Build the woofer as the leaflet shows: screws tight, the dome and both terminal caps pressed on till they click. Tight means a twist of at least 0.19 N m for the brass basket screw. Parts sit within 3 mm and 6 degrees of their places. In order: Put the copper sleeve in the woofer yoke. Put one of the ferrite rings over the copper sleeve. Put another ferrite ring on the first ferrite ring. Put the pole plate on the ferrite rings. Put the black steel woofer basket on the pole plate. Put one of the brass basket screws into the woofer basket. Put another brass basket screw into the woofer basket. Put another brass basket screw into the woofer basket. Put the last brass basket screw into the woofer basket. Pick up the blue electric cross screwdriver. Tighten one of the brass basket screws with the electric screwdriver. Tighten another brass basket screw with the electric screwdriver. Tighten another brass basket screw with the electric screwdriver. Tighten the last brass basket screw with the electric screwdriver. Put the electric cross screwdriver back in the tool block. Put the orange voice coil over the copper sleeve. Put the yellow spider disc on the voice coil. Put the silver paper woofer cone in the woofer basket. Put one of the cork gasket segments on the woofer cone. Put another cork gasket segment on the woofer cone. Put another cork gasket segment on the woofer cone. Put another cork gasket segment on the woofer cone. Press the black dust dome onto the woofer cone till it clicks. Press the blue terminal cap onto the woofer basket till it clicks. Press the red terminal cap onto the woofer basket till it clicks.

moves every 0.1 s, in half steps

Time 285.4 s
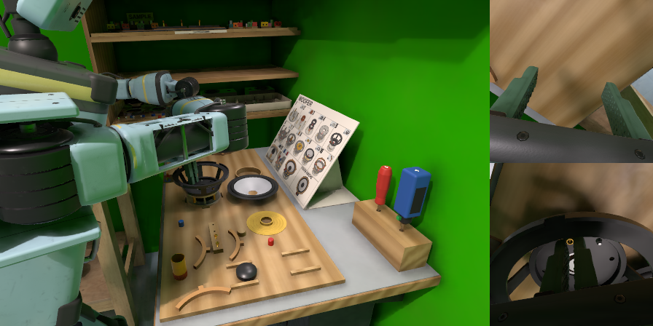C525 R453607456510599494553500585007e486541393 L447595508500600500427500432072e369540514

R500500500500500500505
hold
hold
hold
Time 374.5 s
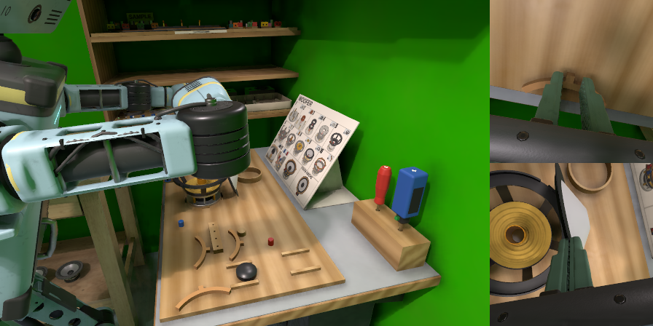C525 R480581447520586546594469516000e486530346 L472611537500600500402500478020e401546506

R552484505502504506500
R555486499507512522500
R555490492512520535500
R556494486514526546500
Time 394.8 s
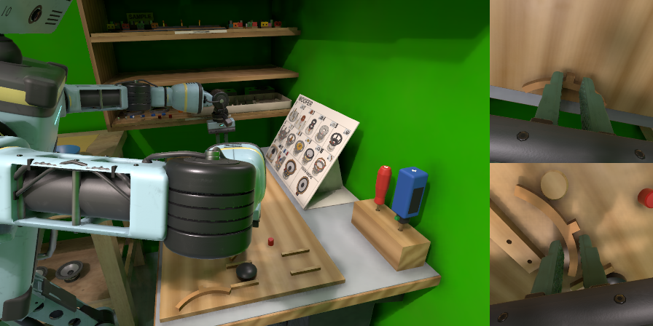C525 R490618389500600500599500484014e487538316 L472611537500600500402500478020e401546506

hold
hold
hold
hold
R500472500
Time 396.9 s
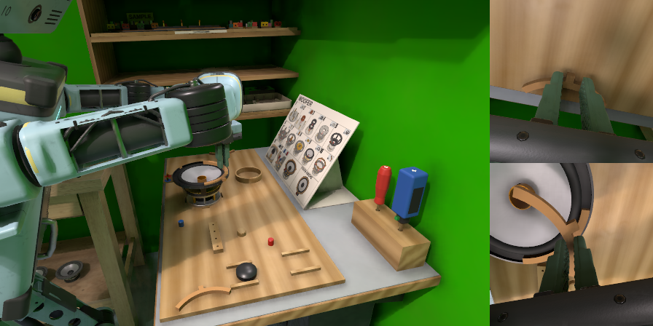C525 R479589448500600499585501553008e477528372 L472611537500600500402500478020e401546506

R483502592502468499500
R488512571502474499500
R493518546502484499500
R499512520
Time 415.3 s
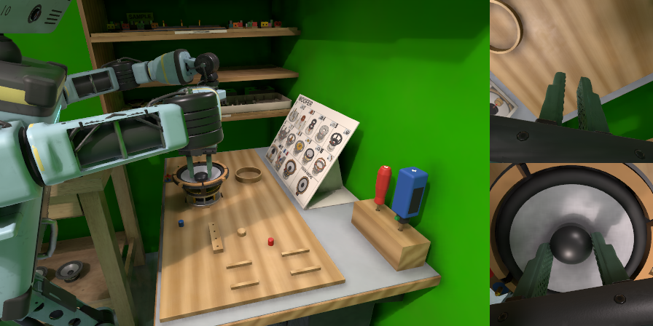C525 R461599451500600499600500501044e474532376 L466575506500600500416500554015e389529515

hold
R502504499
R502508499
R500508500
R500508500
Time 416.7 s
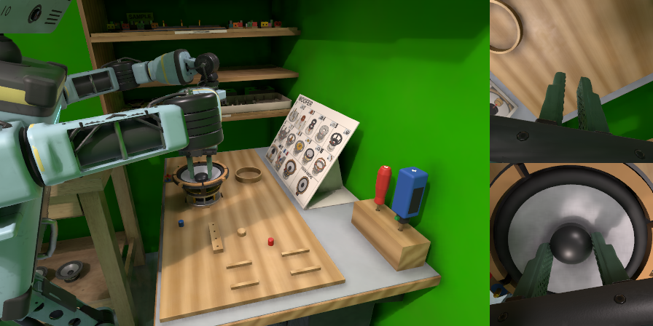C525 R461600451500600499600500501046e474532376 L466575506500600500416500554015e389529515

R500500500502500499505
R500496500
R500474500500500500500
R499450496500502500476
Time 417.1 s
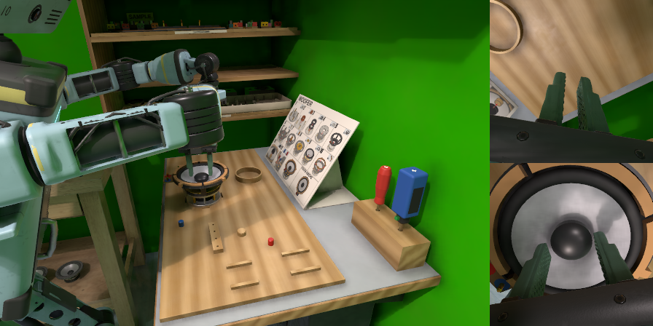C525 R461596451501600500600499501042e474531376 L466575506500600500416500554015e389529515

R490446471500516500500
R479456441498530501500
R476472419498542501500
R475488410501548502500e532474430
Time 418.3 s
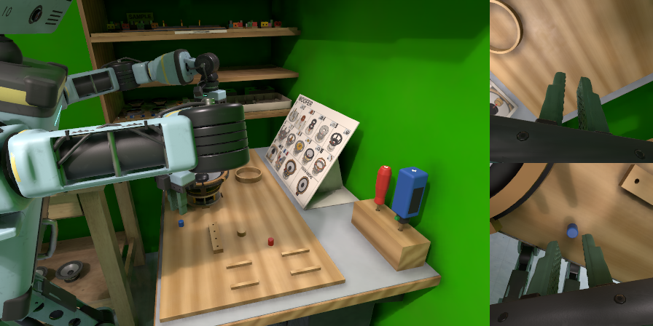C525 R450607415500600500580500440025e486531350 L466575506500600500416500554015e389529515

R500528500
R500510500
R500500500e499492503
hold
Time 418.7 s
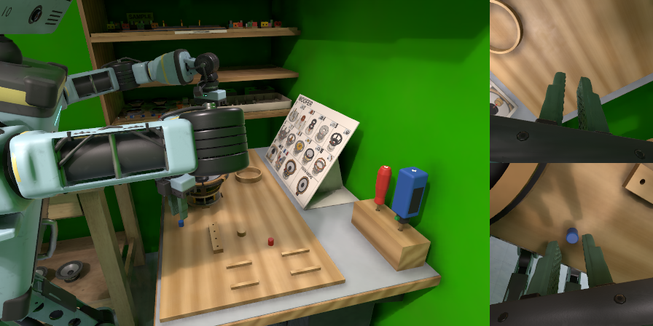C525 R450611415500600500579500439025e486533351 L466575506500600500416500554015e389529515

hold
R502516499
R504532499
R503528501
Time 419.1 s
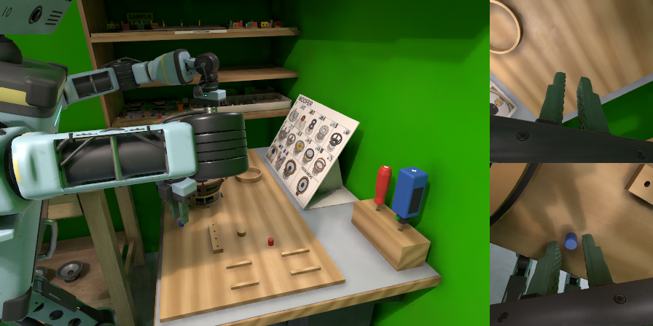C525 R450615415500600500579500439025e486535351 L466575506500600500416500554015e389529515

R501514502
hold
hold
R500500500500500500475
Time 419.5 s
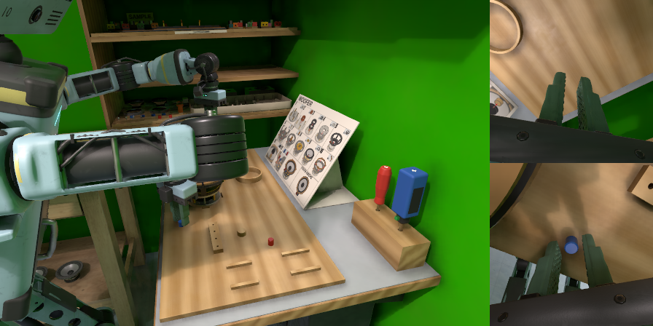C525 R450616415500600500579500439024e485536351 L466574506500600500416500554015e389529515

hold
hold
hold
hold
hold
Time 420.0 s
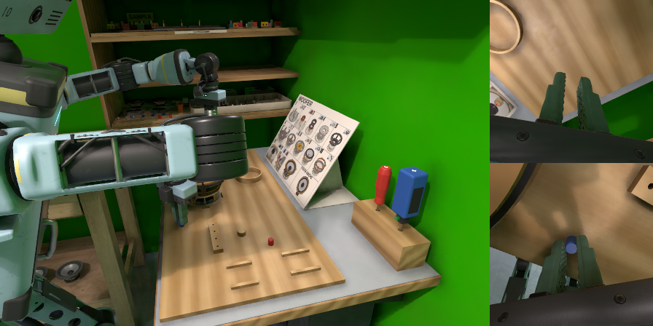C525 R450616415500600500579500439013e485536351 L466575506500600500416500554015e389529515

R500476500
R500448500
R498426501
R496416505500504500500
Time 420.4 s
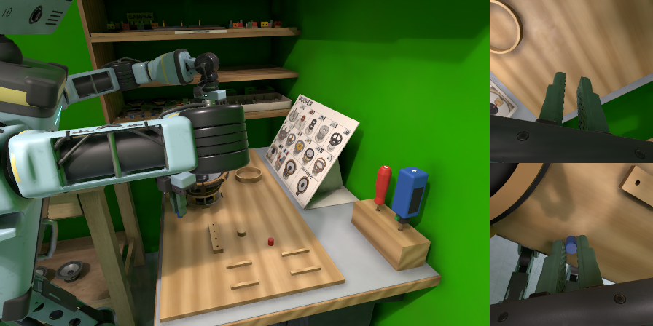C525 R450607415500600500579500439013e486530350 L466575506500600500416500554015e389529515

R490414521500516500500e492448513
R482424537498528501500e483452536
R470446559498542501500
R463470574500554500500
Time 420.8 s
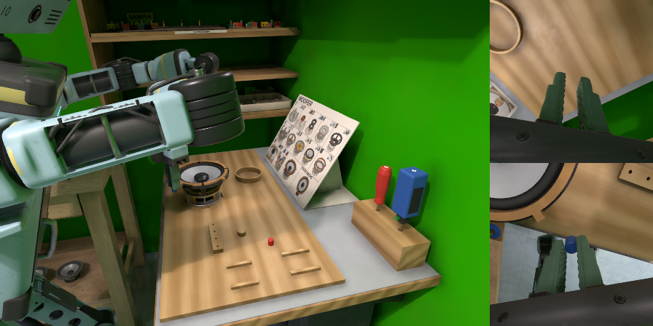C525 R446591423500600500565500424013e483521357 L466574506500600500416500554015e389529515

R461488580500560500500
R462496579500558500500
R470502562500548500500
R479502544503534501500
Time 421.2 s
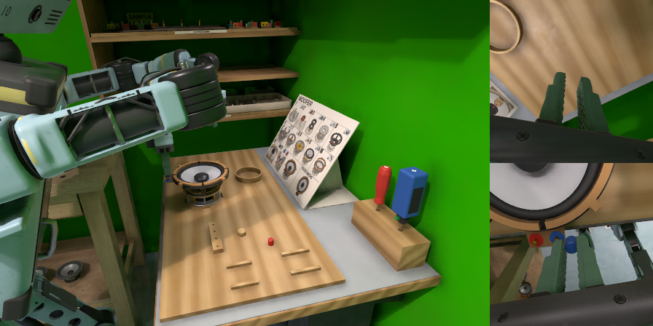C525 R438589439500600499529499404013e475521373 L466575506499600500416500554015e389529515

R490502524503518501500
hold
hold
hold
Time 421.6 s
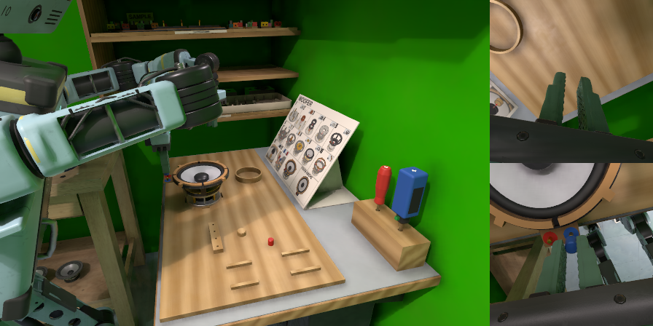C525 R437589442500600500522500402013e473521375 L466575506500600500416500554015e389529515

hold
R498504501499500498500
R498512501
R500520500
R502520499
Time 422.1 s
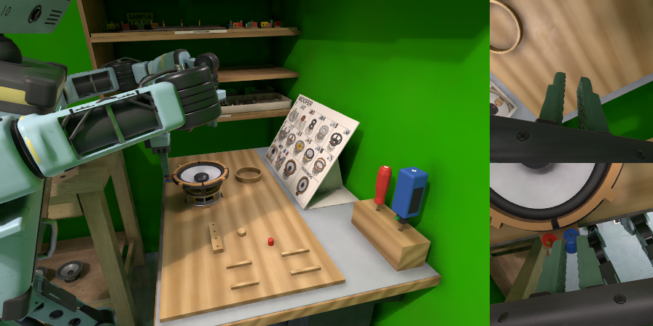C525 R437592442501600500522500402013e473522376 L466575506500600500416500554015e389529515

R500514500
R500508500
hold
hold
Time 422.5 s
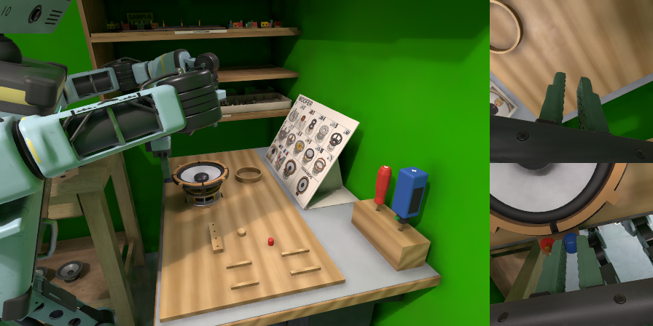C525 R437594442501600500522500402013e473523376 L466575506500600500416500554015e389529515

hold
R500504500
R500510500
R500512500
R500514500
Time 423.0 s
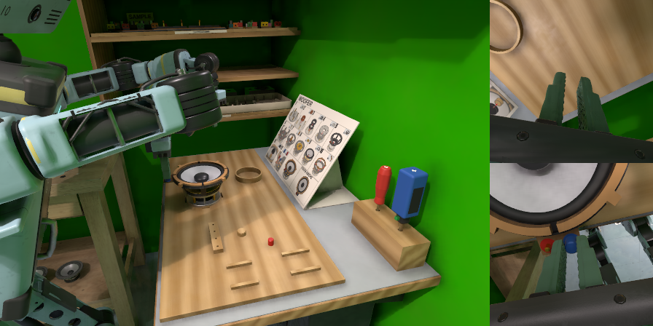C525 R437594442501600500521500402013e473524376 L466574506500600500416500554015e389529515

R500514500
hold
hold
R500506500
R500498500
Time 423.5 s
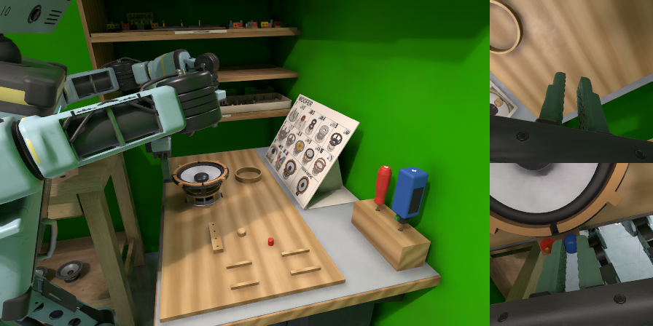C525 R437595442501600500521500402013e473524376 L466575506499600500416499554015e389529515

hold
R500496500
hold
L500500500
R500496500500500500514
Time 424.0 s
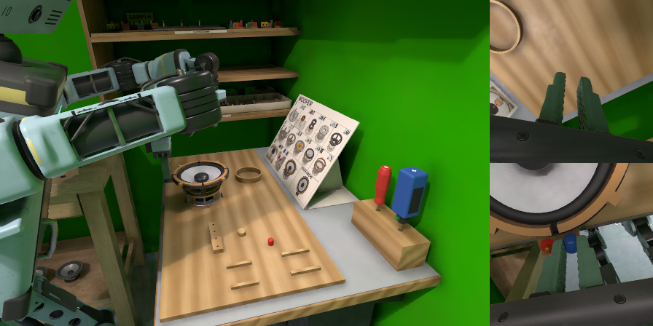C525 R437594442501600500522500402013e473524376 L466574506500600500416500554015e389529515

R500496500500500500504
hold
hold
R502498499
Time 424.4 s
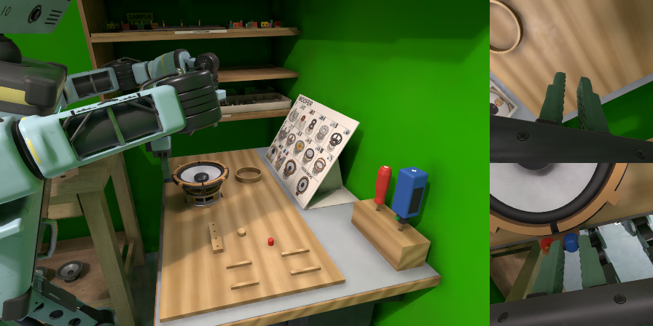C525 R437594442501600500522500402017e473523376 L466575506500600500416500554015e389529515

R503474498
R510450493500500500508
R538460474
R568488454
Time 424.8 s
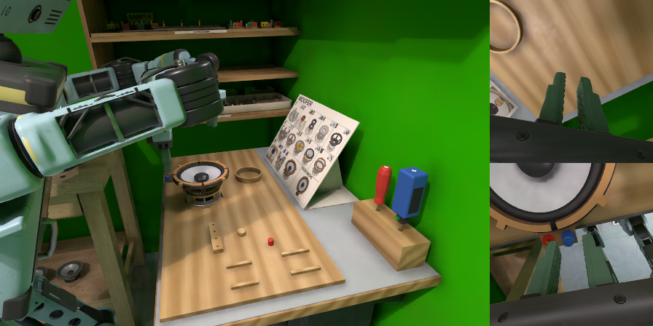C525 R441587440501600500521500402025e475519372 L466574506500600500416500554015e389529515

R585508444
R587516443e536504422
R585520444e530504424
R585518444
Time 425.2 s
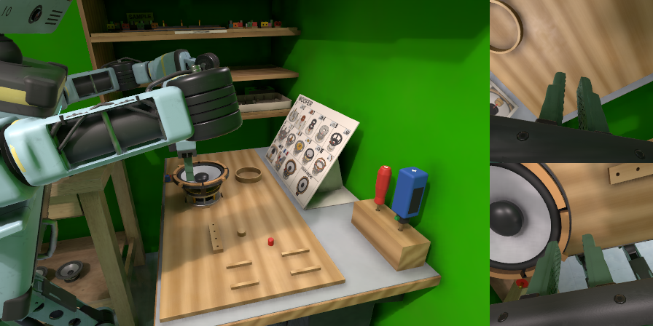C525 R459589428500600500522500402025e483520355 L466575506500600500416500554015e389529515

R587518443
R587518443
R587518443500500500500
R588518444
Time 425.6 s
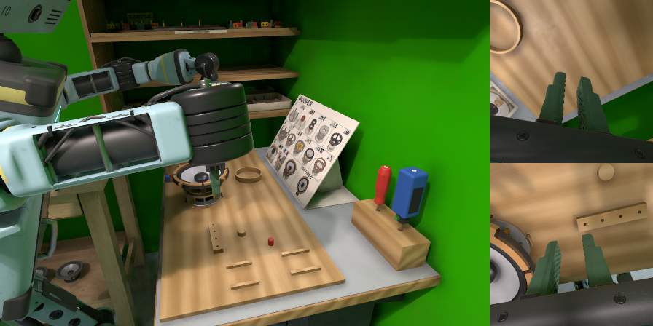C525 R478593415500600500522500402025e487524340 L466575506500600500416500554015e389529515

R586518446
R585518444
R585520444e502508453
R585524444
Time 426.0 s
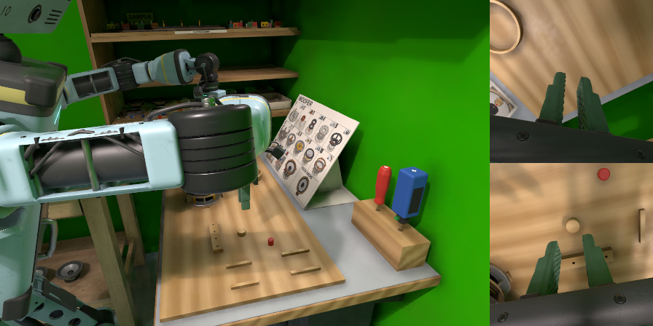C525 R497597403500600500522500402025e488527328 L466575506500600500416500554015e389529515

R580534447
R570546454500498500500
R542554473
R515552490
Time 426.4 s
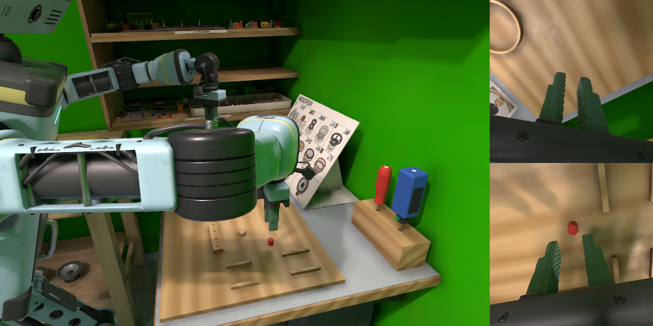C525 R511607393499600500523500403025e488532323 L466575506500600500416500554015e389529515

R500530500
hold
R498500501
hold
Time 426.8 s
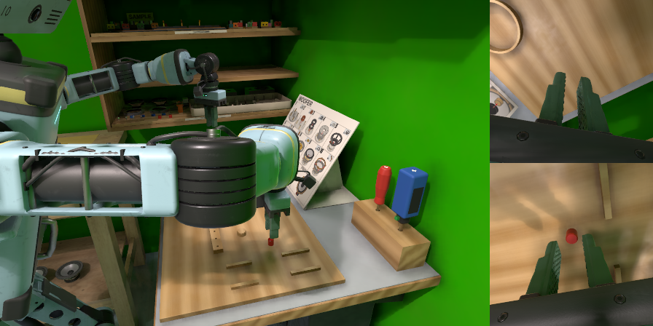C525 R511611393500600500523500403025e488534323 L466574506500600500416500554015e389529515

hold
hold
R500518500
R500534500
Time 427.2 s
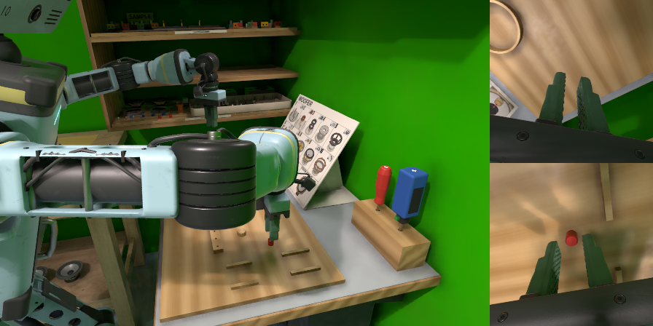C525 R511613393500600500523500403025e488535323 L466575506500600500416500554015e389529515

R500532500
R500516500
hold
hold
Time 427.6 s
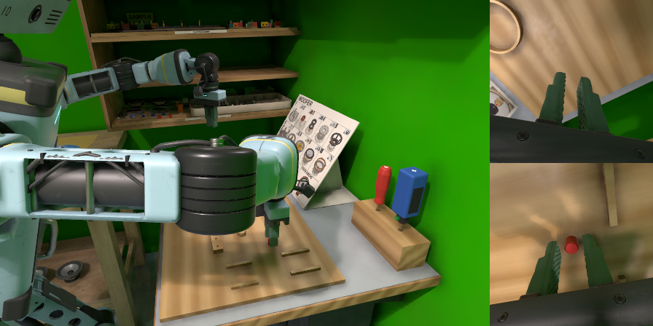C525 R511617393500600500523500403025e488537324 L466575506500600500416500554015e389529515

R500500500500502500475
hold
R500500500500500500500
hold
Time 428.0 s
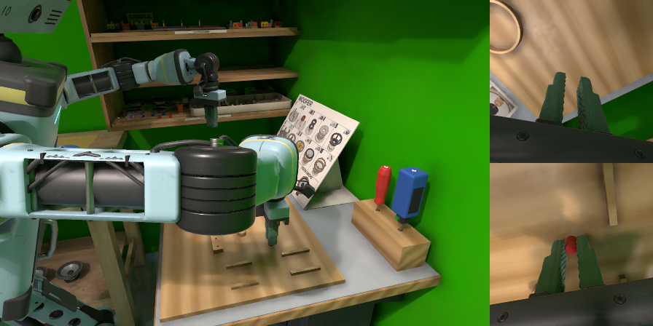C525 R511617393500600500522500402014e488537324 L466575506500600500416500554015e389529515

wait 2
R500472500
R498440501
R490416510e498454494
R475414517e498450501
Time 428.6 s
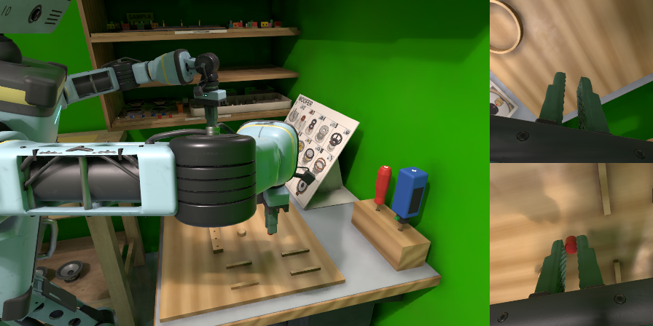C525 R510606394500600500522500402014e488532322 L466574506500600500416500554015e389529515

R455426533
R435448547
R423464558
R418478561
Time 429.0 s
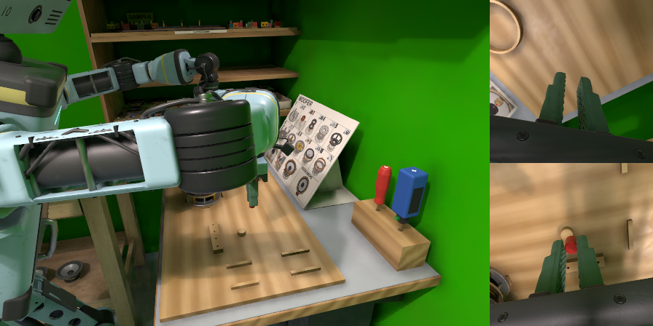C525 R497593403500600500522500402014e488524328 L466575506500600500416500554015e389529515

R418488561
R418488561
R418486561e491484564
R418486561
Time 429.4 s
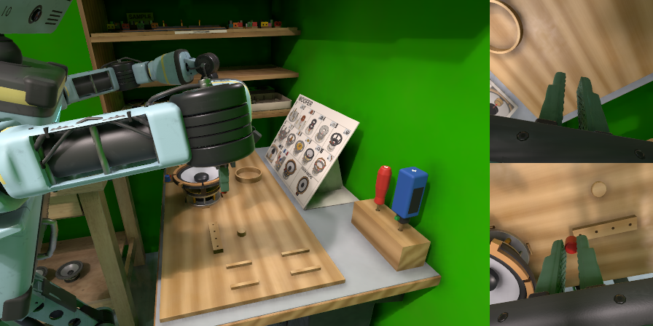C525 R480590417500600500522500402014e487522341 L466575506499600500416499554015e390529515

R417488559
R417488559
R416486562
R418488561
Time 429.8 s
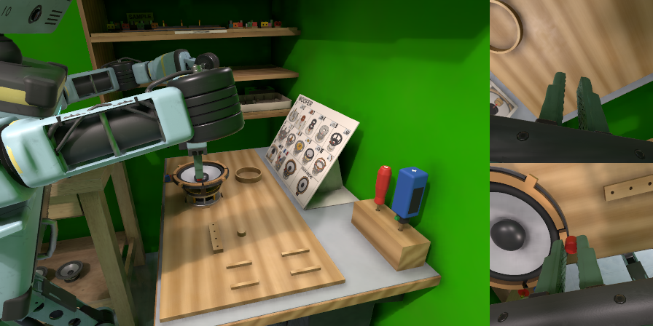C525 R462587430500600500522500402014e482520357 L466575506499600500416499554015e390529515

R417488559
R418488561
R418492561
R420498557
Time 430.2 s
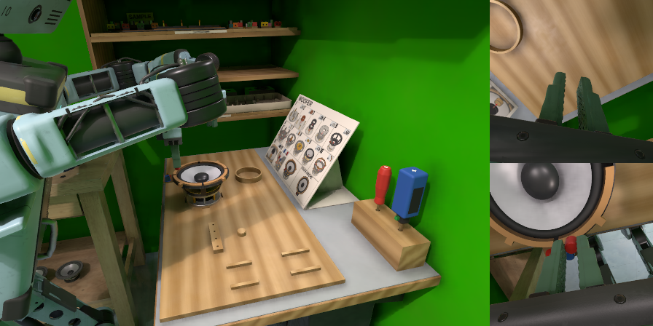C525 R444585443500600500522500402014e474519373 L466575506499600500416499554015e389529515

R445514540
R473530521
R492524506501502502500
R498510501
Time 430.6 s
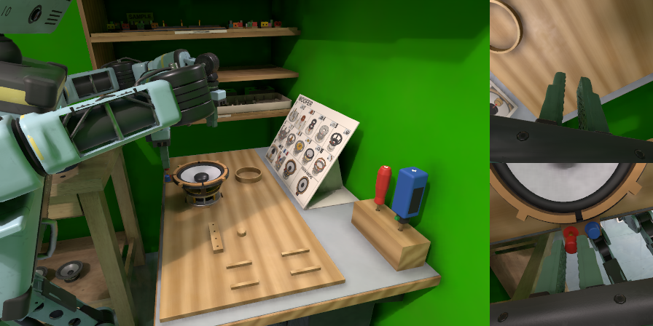C525 R436589449500600500521500402014e470522381 L466575506499600500416500554015e389529515

R500500500500500500500
hold
R500500500
hold
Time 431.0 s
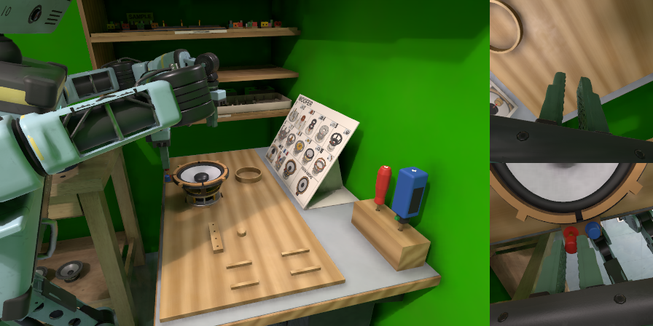C525 R436589449500600500521500402014e470522381 L466575506500600500416500554015e389529515

R501504502
R501514502
R500522500
R500520500e498502501
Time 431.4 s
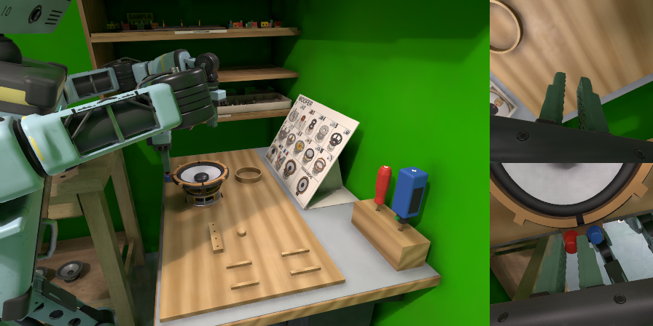C525 R436592449500600500521500402014e470523381 L466575506500600500416500554015e389529515

R500514500502500499500
hold
R499504498
hold
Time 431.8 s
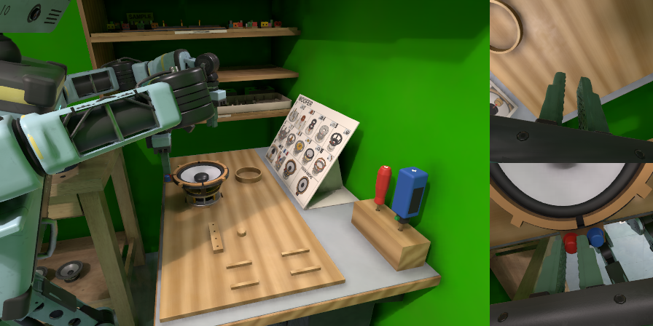C525 R436594449500600501521501402014e469523381 L466575506499600500416500554015e389529515

R500500500
hold
R500504500
R500510500
R500512500
R500512500
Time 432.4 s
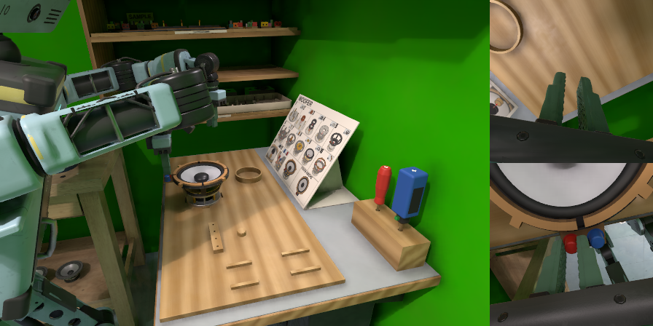C525 R436595449500600501521501402014e469523381 L466574506500600500416500554015e389529515

R500514500
hold
hold
R500504500
R500500500
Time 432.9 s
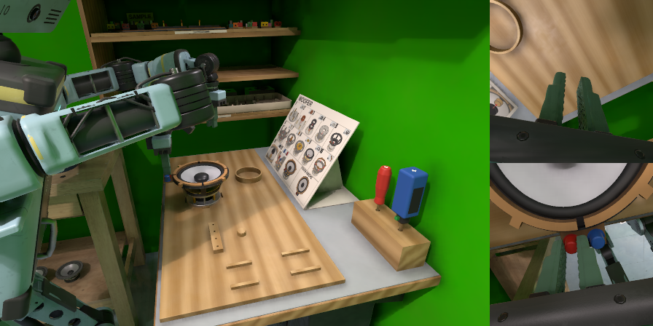C525 R436595449500600501521501402014e469524381 L466575506499600500416499554015e389529515

R500498500
hold
hold
hold
R500498500500500500514
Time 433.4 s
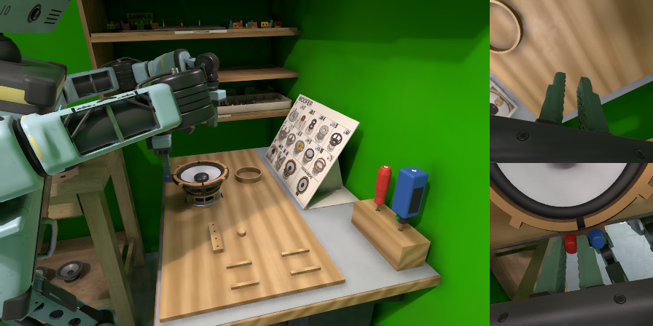C525 R436595449500600501521501402014e469524381 L466575506500600500416500554015e389529515

R500498500500500500504
R502494499
R502476499
R500452500
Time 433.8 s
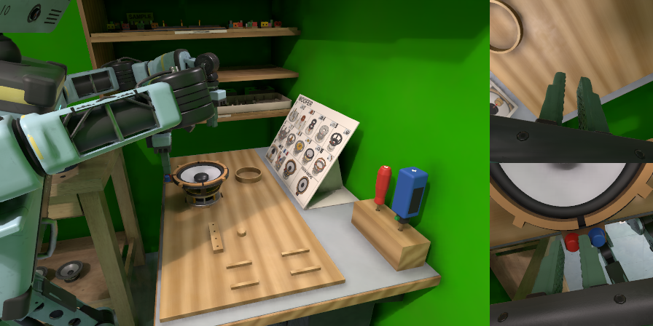C525 R436592449500600501521501402018e469522381 L466575506500600500416500554015e389529515

R497430499498500501500
R499418498
R500430500
R500450500
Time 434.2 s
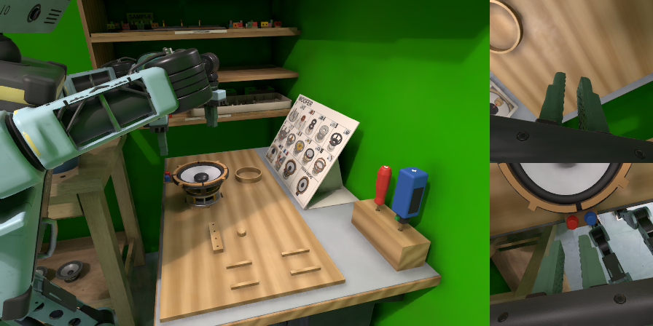C525 R436577449500600500521500402018e469514379 L466574506500600500416500554015e389529515

R500474500
hold
hold
hold
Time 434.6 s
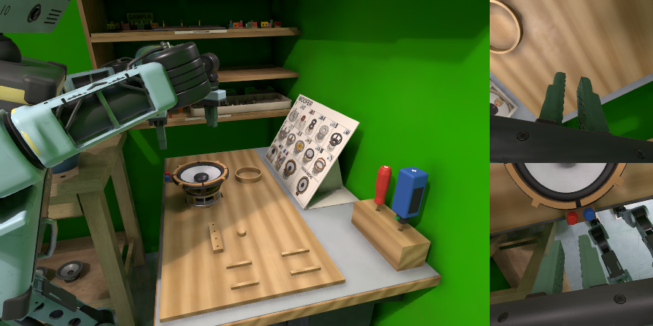C525 R435573449500600500521500402018e468513379 L466575506500600500416500554015e389529515

hold
hold
hold
hold
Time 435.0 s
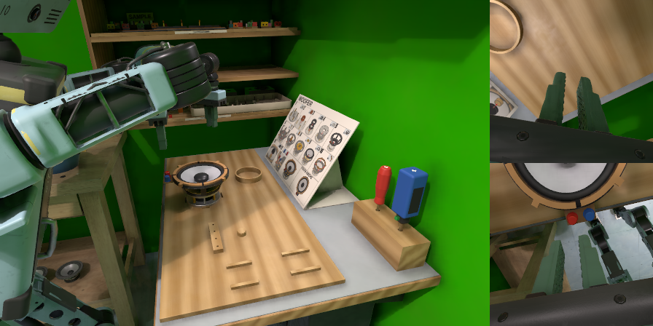C525 R436573449500600500521500402018e468513379 L466575506500600500416500554015e389529515

hold
hold
hold
hold
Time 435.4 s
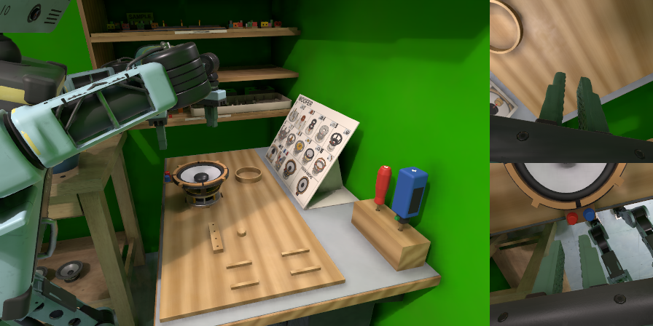C525 R436573449500600500521500402018e468513379 L466575506500600500416500554015e389529515

done
